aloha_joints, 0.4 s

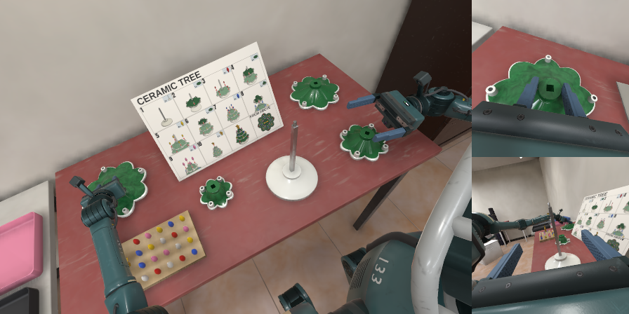R joints 36 79 -41 114 -2 49 -96, 408 -187 996, 17 98 10, 98 -17 0, 110. L joints 64 55 -54 55 -111 36 0, 701 533 858, 84 8 -54, 9 -100 0, 43. Torso joints 258. Base. Camera 128 231 1518, 56 -13 -82, -43 -89 -15
[1.124, 0.952, -0.940, 0.955, -1.929, 0.625, 0.004, 0.39, 0.621, 1.373, -0.716, 1.993, -0.034, 0.857, -1.679, 1.00, 0.258, 0.000, 0.000, 0.000]

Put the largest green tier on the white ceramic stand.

[1.127, 0.961, -0.937, 0.971, -1.931, 0.629, 0.010, 0.30, 0.618, 1.375, -0.715, 1.994, -0.031, 0.858, -1.683, 1.00, 0.259, 0.000, 0.000, 0.000]
